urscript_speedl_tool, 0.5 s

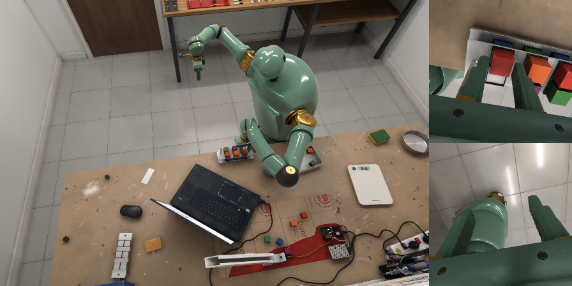R -98 1124 1184, 0 100 0, -17 0 99, 68. L 161 1203 704, 0 100 -2, -99 0 -16, 31. Base. Camera 2036, 0 85 53, 100 0 0

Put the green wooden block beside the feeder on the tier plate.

speedl(in_tool([0.000, 0.000, 0.000, 0.00, 0.00, 0.00]), a=5) # right
rq_move(97) # right
speedl(in_tool([0.066, -0.001, -0.143, -0.01, 0.00, 0.03]), a=5) # left
rq_move(184) # left
set_base([0.000, 0.000, 0.000])
